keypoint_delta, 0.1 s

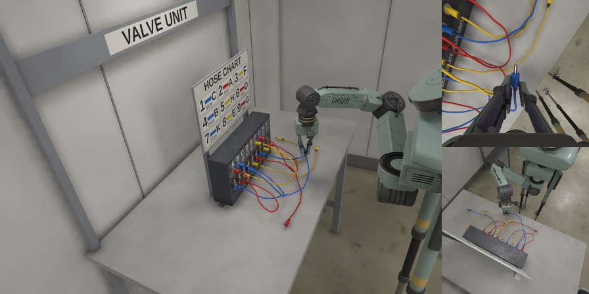R 260 774 1110, 0 100 5, 100 0 -2, 13. Base. Camera 934, -6 54 84, 99 11 0

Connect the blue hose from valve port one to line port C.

R461478488511500493483500506 B500500500
